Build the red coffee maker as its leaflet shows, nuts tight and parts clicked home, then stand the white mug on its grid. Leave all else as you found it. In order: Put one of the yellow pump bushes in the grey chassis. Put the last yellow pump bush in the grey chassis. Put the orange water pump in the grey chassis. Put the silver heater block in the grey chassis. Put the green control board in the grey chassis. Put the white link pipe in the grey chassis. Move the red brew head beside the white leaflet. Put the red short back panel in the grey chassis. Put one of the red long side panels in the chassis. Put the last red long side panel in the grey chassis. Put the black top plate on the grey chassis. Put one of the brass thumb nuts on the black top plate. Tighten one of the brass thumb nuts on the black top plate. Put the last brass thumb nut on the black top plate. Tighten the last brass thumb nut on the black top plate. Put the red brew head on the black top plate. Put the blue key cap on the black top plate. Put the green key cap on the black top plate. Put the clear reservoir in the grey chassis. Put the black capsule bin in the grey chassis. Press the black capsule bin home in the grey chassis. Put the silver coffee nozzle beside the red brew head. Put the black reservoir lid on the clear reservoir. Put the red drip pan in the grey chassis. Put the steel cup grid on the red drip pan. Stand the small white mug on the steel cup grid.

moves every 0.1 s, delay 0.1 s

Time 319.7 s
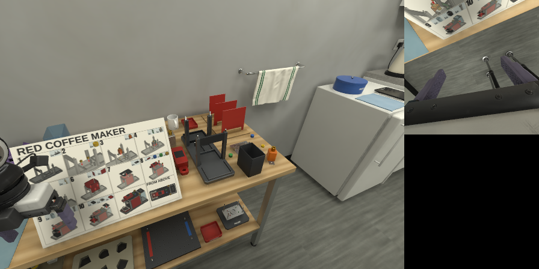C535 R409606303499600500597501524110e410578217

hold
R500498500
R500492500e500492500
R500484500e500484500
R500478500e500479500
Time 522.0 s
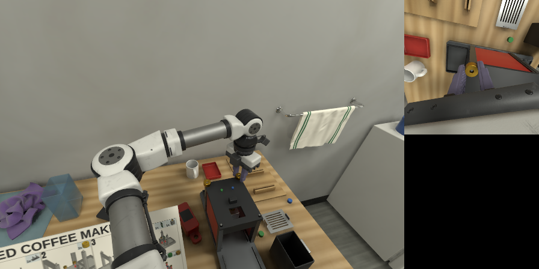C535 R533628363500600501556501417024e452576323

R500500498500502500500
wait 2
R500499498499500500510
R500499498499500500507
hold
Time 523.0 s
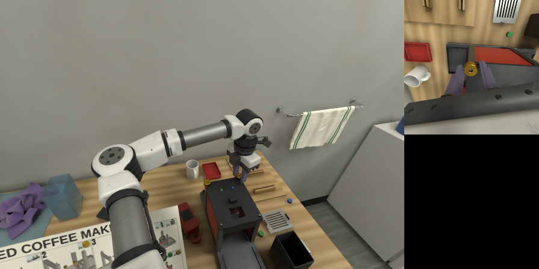C535 R533627363500600501552500415031e452577324

R500500500500476500500
R500500500500454500500e500499500
R500500500500444500500
R500500500500443500500
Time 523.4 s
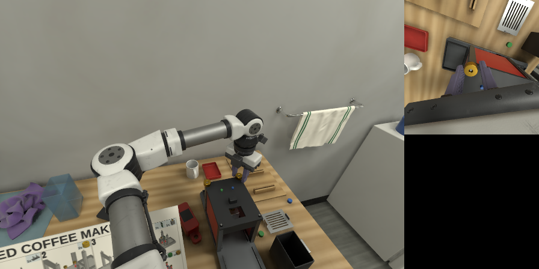C535 R533628363500600501579500438031e452576323

R500500500500442500500
R500500500499442500500
R500500500500442500500
R500500500500442500500
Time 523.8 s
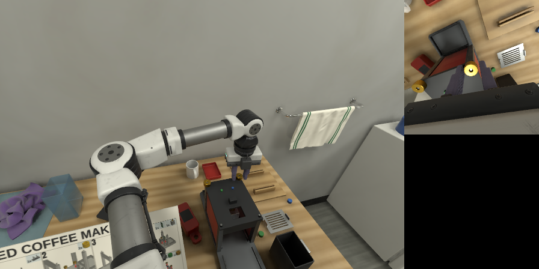C535 R533628363500600501595500530031e452573323

R500500500500443500500
R500500500500443500500e500495499
R500500500500442500500
R499500500500442500500
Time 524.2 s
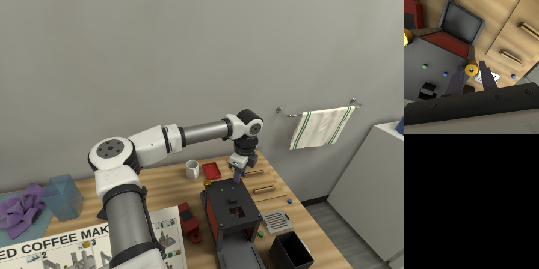C535 R533628363500600501539499592031e452570323

R499500500501442500500
R500500500501442500500
R500500500500443499500
R500500500500443499500e501494499
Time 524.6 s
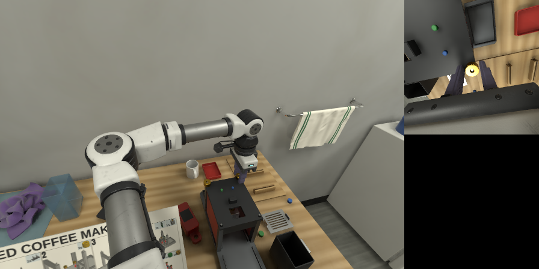C535 R533628363499600501465498594031e452567322

R500500500500442500500
R500500500500442500500
R500499500500442500500
R500499500500442500500
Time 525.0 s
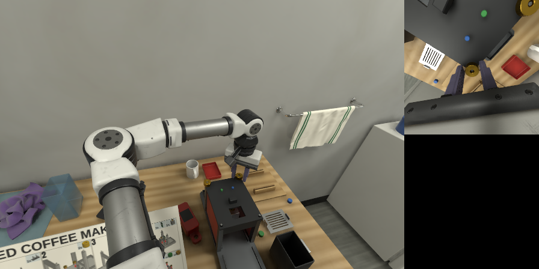C535 R533627363500600501403499524031e453562321

R500500500500443500500
R500500500500447500500
R500500500500466500500e501496499
hold
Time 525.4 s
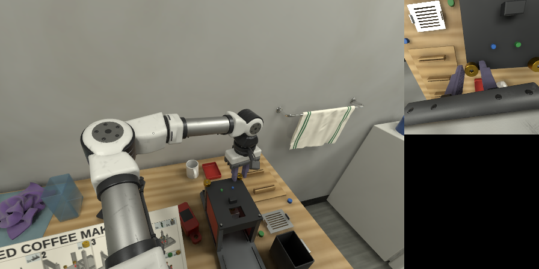C535 R533627363500600501412500453031e454558320

R500500500500498500500
hold
hold
R500500500500500500469
hold
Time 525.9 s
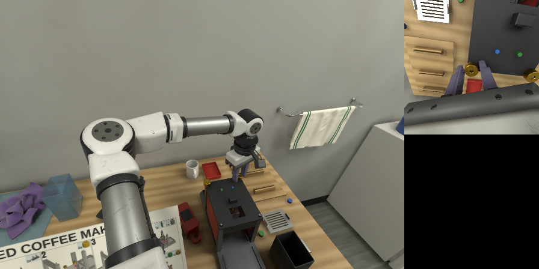C535 R533627363500600501418500443031e454558320

hold
hold
hold
hold
R500500500500504500500
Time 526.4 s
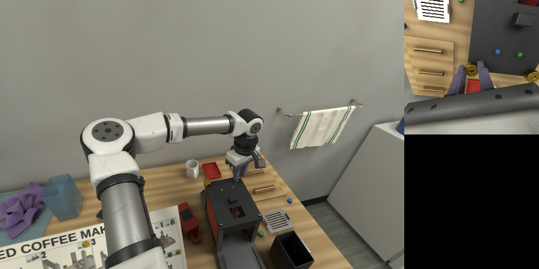C535 R533627363500600501418500443024e454558320

R500500500500524500500
R500500500500546500500
R500500500500556500500
R500500500500558500500
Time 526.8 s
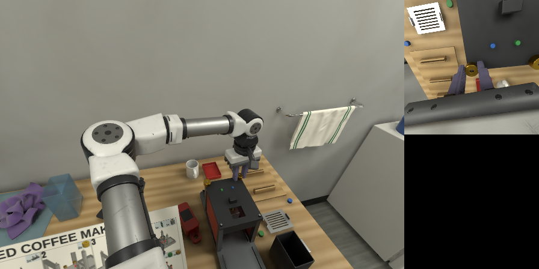C535 R533627363500600501401500486024e453561321

R500500500500558500500
R500500500500558500500
R501500500500558500500
R501500500500558500500
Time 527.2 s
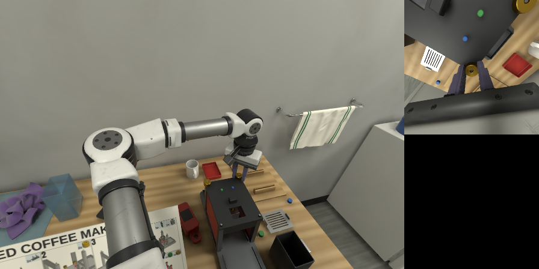C535 R533627363500600501425499566024e452566322

R501500500500558500500
R501500500500558500500
R501500499500557500500
R501500499500557500500
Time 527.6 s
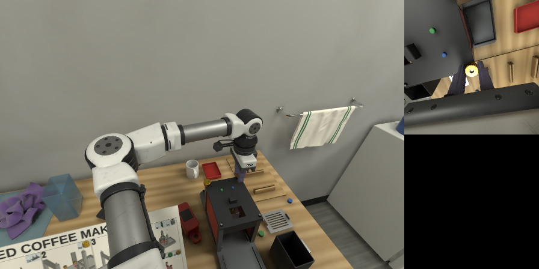C535 R533627363500600501491499600024e452569322

R502500499500558500500
R502500499500558500500
R501500499500558500500
R501500498500558500500
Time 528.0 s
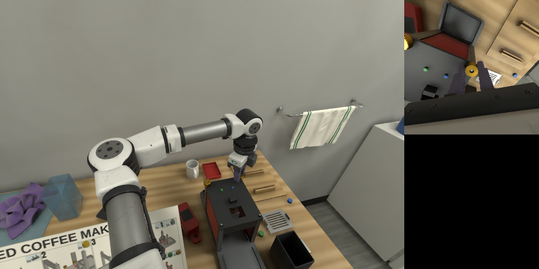C535 R533627363500600501577499564024e452573323

R501500498500558500500
R501500498500558500500
R501500498500558500500
R501500498500558500500
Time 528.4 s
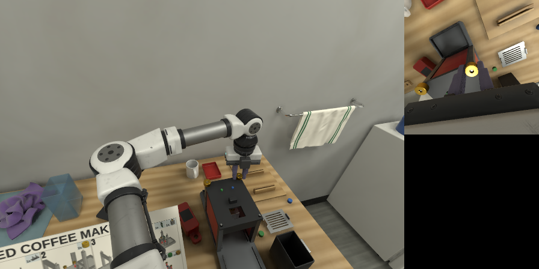C535 R533627363500600501599500483024e452575323

R501500498500558500500
R500500498500554500500
R500500498500534500500
R500500498500513500500
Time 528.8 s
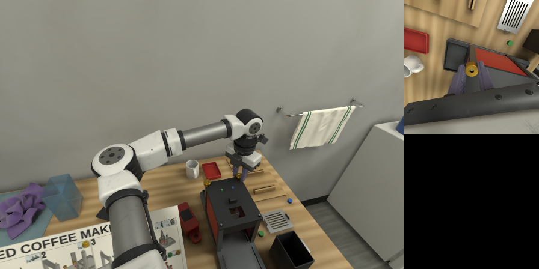C535 R533627363500600501562501421024e452577323

hold
hold
R500500498500499500510
R500500498500499500507
hold
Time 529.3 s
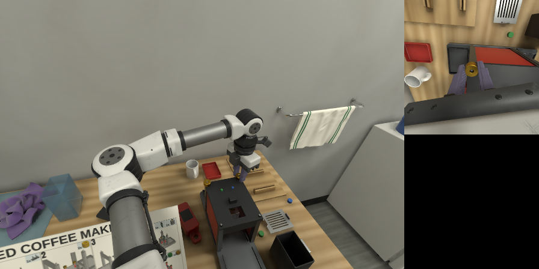C535 R533627363500600501552501415024e452577323

R500500499
R500500500500496500500
R500500501500476500500
R500500500500454500500
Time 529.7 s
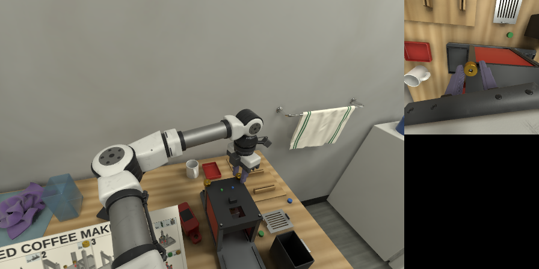C535 R533627363500600501558501418031e452576323

R500500500500444500500
R500500500500443500500e500498500
R500500500499442500500
R500501500499442500500
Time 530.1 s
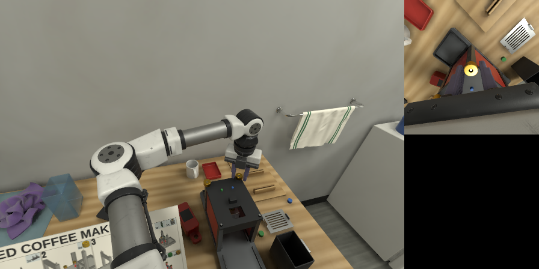C535 R533628363500600501599500487031e452575323

R500501500500442500500
R500500500501442500500
R500499500500442500500
R500500500500443500500
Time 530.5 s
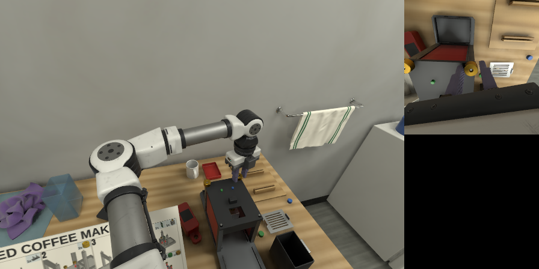C535 R533628363500600501581500559031e452573323

R500500500500443500500
R500500500500442500500
R499500500500442500500e500495499
R500500500500442500500
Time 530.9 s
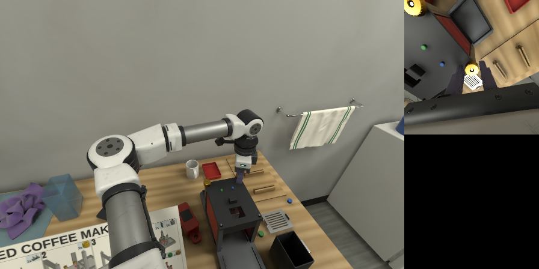C535 R533628363500600501497499600031e452569322

R500500500501442500500
R500500500501442500500
R500500500500442500500
R500500500500443500500
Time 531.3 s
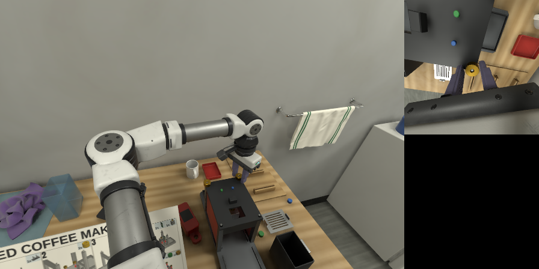C535 R533628363499600501429499570031e452566322

R500500500500443500500
R500499500500442500500e501492498
R500499500500442500500
R500500500501446500500
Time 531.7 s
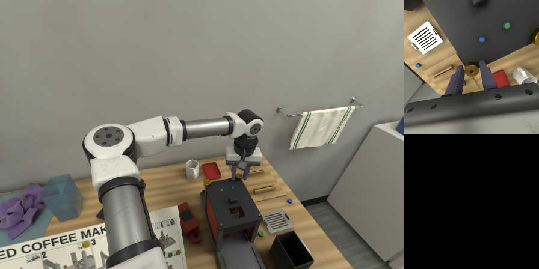C535 R533628363499600500402500481031e454560321

R500500500501466500500
R500500500500488500500
R500500500
hold
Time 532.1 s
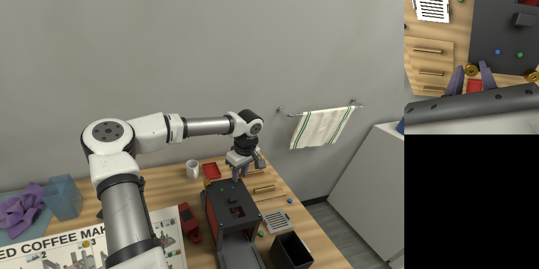C535 R533627363499600501418500443031e454558321

R500500500500500500469
hold
hold
hold
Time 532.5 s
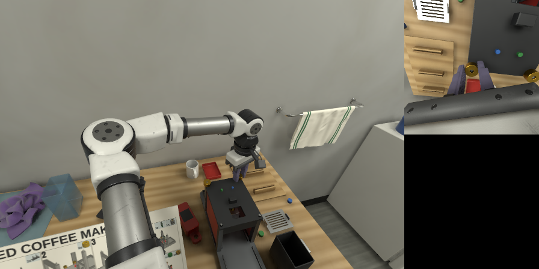C535 R533628363499600501418500443024e454558320

R500500500500504500500
R500500500500524500500
R500500500500546500500
R500500500500556500500
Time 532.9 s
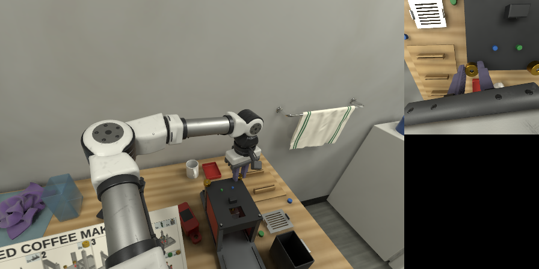C535 R533628363500600501403500475024e453560321

R500500500500558500500
R500500500500558500500
R500500500500558500500
R501500500500558500500
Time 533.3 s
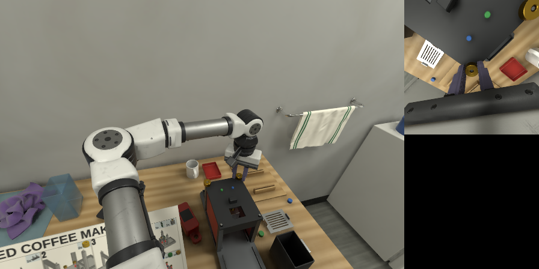C535 R533628363500600501412499548024e452564321

R501500500500558500500
R501500500500558500500
R501500500500557500500
R501500499500557500500
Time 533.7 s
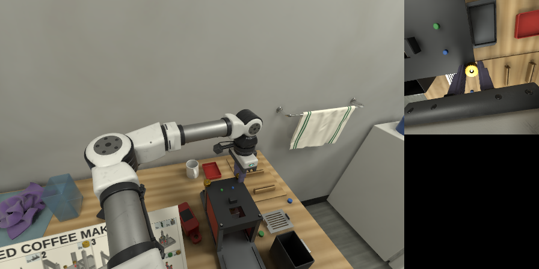C535 R533628363500600501490499600024e452569322

R501500499500558500500
R502500499500558500500
R502500499500558500500
R501500499500558500500
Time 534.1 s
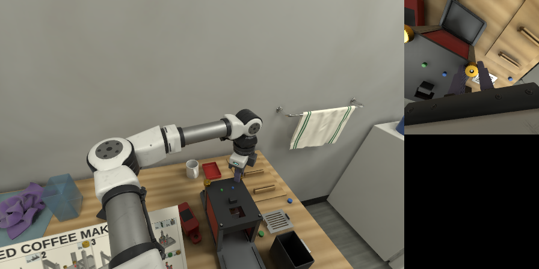C535 R533628363500600501561499579024e452571322

R501500498500558500500
R501500498500558500500
R501500498500558500500
R501500498500558500500
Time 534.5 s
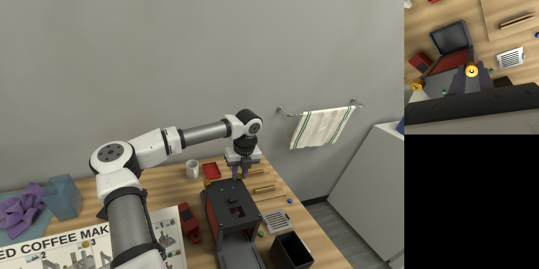C535 R533628363500600501600500505024e452574323

R501500498500558500500
R501500498500559500500
R501500499500555500500
R501500499500535500500
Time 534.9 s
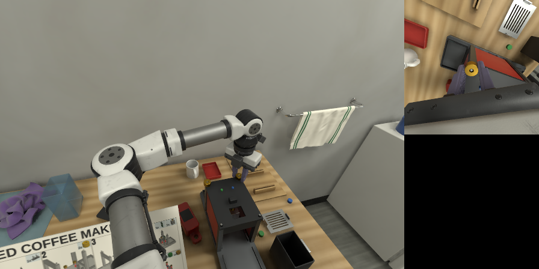C535 R533628363500600501569501428025e452576323

R501500499500514500500
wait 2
R501500499500501500510
R501500499500501500508
hold
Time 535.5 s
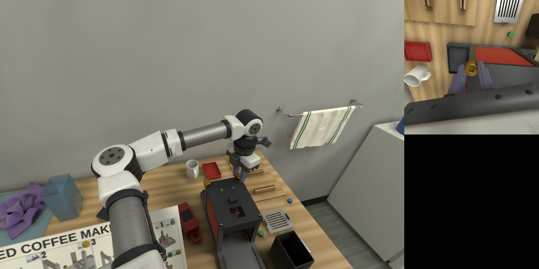C535 R533628363500600501553501415024e452577323

hold
hold
hold
R500497500500499500500
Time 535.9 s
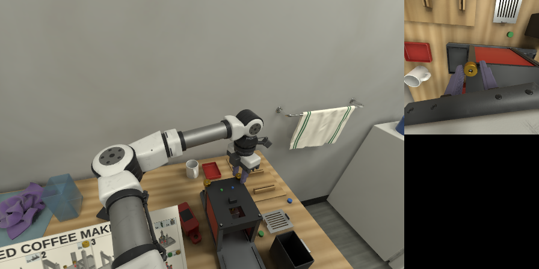C535 R533628363500600501552501415032e452577323

R500483500500497500500
R495470500500493500500
R476473496500482500500
R459484494500473500500
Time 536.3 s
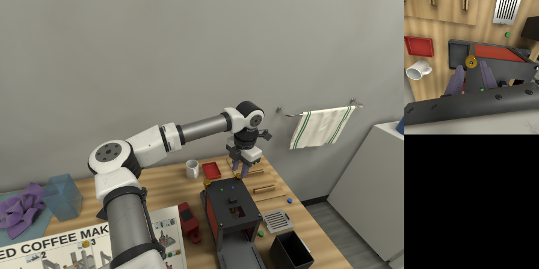C535 R528618362500600501563501423032e449572321

R468494495499480500500
R488498498
hold
hold
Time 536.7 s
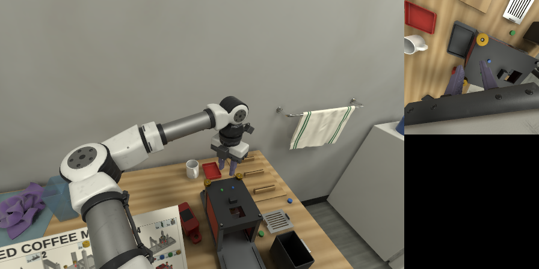C535 R520617361500600500576500435032e442571317

R475499496500485500540e481503486
R451499492500469500500
R440501490500463500500
R442504491500464500500
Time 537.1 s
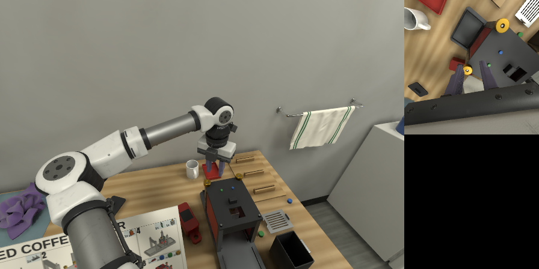C535 R504617358500600501594500466037e431571306

R446514492500464500500
R451527492500463500500
R463541494500463500500
R477550496500465500500
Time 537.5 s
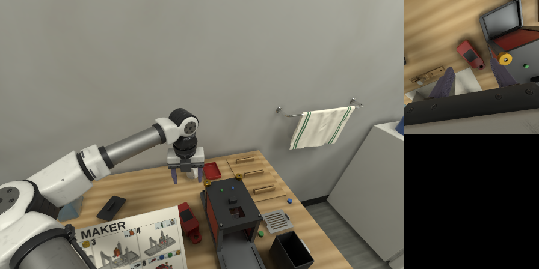C535 R483628355500600501598500521072e419576291

R489552498499472500500
R496549499500480501500
R500541500500489501500
R501531499e500519500
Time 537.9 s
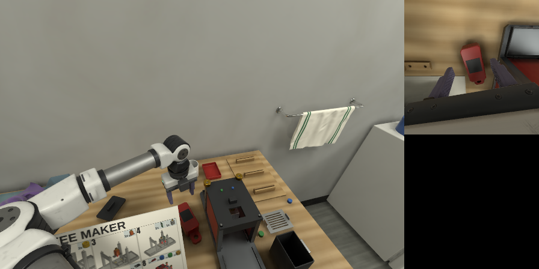C535 R480649354499600501586500551072e417585290

R500517500
hold
R500500500
hold
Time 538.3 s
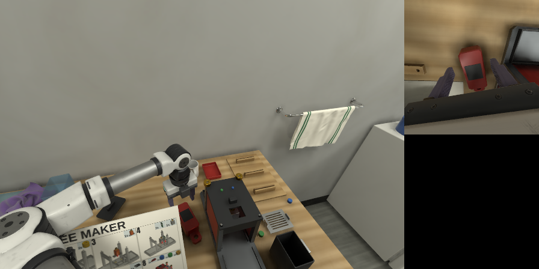C535 R480653354499600501586500551072e417588290

hold
Re500486501
Re501471502
Re503463503
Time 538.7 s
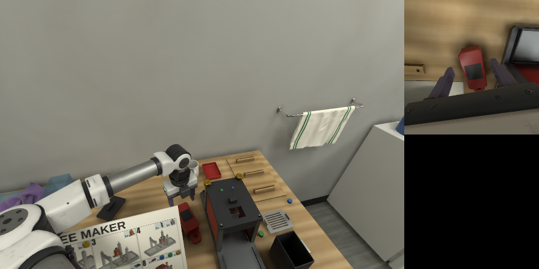C535 R480653354499600501586500551072e417586290

Re505465504
Re507466504
Re507470503
hold
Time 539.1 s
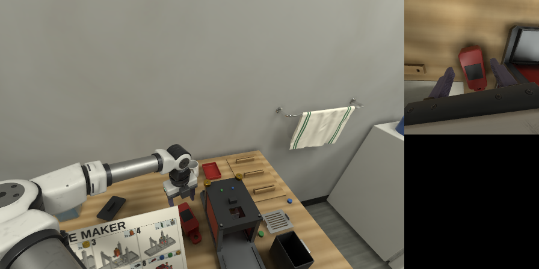C535 R480653354499600501586500550072e420568292

Re502494501
hold
hold
R499513500
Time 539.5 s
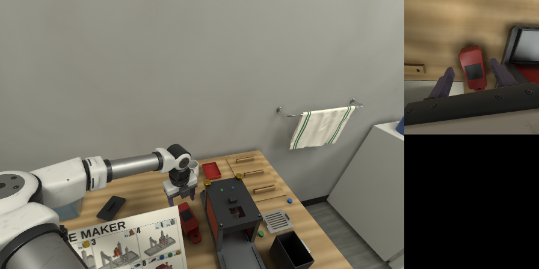C535 R480653354499600501586500550072e421566292

R499525500
R500527500
R500523500
R500520499
